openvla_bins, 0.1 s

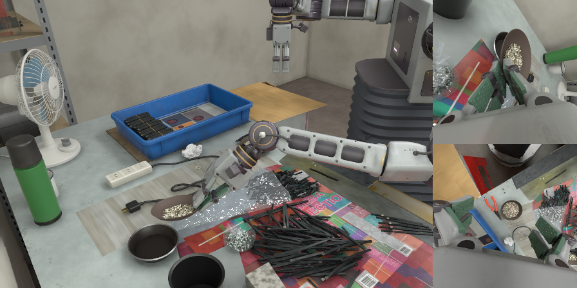R 219 -263 1245, 6 86 50, -15 50 -85, 112. L -38 146 929, -68 71 15, -72 -64 -25, 7. Camera 1416, -6 -87 -50

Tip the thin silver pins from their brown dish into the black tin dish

128 128 128 128 128 128 255 121 134 124 114 126 121 0
